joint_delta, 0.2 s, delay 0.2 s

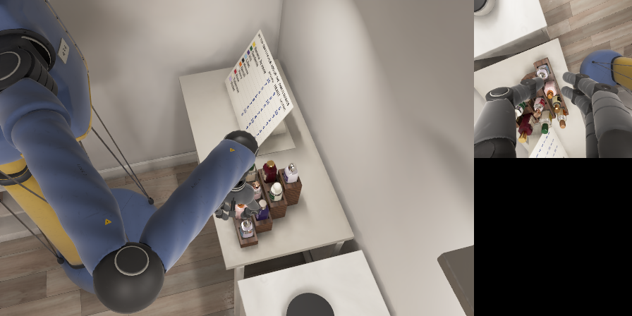R joints 101 73 -119 125 -73 -8 -16, 539 -460 224, 1 0 -100, -92 40 0, 34, tips 0 -29 177, 15 27 178, -15 27 178. Torso joints 885. Base. Camera 383 -1058 1456, 14 54 -83, 97 -25 1

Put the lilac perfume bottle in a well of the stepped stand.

R531573526571434517506501i500500499m500501500 T502 B500500500
